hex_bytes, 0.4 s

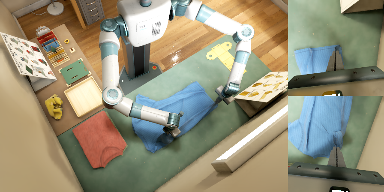R 166 1259 229, 3 100 -4, 59 -5 -81, 3. L 558 1370 474, 0 100 0, 59 0 -81, 2. Base. Camera 1452, 1 94 35, 100 -1 0

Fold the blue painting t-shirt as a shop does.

809515A6083980F7FEFF98036D48BE800800800FFF800800800
